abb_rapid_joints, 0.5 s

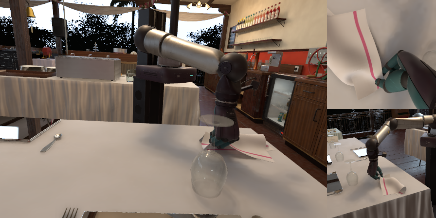R joints 63 89 76 63 98 -79 -159, 531 -292 32, -57 23 -79, 73 -29 -62, 0, tips 14 37 125, 16 52 126, 6 44 66, -10 41 59, -21 40 54. Torso joints 675. Camera 773 -811 285, -65 71 -27, 73 68 6
MoveAbsJ [63.4,88.6,75.8,63.2,98.2,-78.9,-159.5], vmax, fine, tool0;
g_MoveTo 0.0;
Set_thumb [14.1,37.5,124.8];
Set_index [16.5,52.2,125.5];
Set_middle [6.4,44.4,66.1];
Set_ring [-9.6,41.4,59.2];
Set_little [-21.5,40.2,53.9];
Set_torso [675.2];

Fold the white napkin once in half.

MoveAbsJ [63.8,89.0,75.2,61.3,98.3,-78.3,-152.7], vmax, fine, tool0;
g_MoveTo 0.1;
Set_thumb [14.9,45.7,122.3];
Set_index [17.4,44.7,122.8];
Set_middle [6.4,44.4,66.0];
Set_ring [-9.8,40.8,59.5];
Set_little [-21.2,40.2,53.8];
